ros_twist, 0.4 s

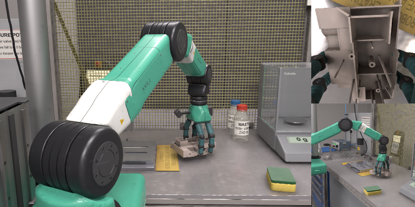R 323 568 39, 0 0 -100, -38 93 0, 91, tips 19 -56 147, 18 51 147, -18 52 147, -18 -54 146. Camera 207 -488 415, -3 98 -21, 100 3 -1

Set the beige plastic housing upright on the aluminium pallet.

twist: {linear: {x: -0.058, y: 0.000, z: 0.100}, angular: {x: 0.00, y: 0.00, z: 0.00}}
gripper: {position: 0.076}
thumb: {thumb_x: 0.000, thumb_y: -0.016, thumb_z: 0.002}
index: {index_x: 0.000, index_y: 0.023, index_z: 0.008}
middle: {middle_x: 0.000, middle_y: 0.020, middle_z: 0.008}
ring: {ring_x: 0.000, ring_y: -0.021, ring_z: 0.008}
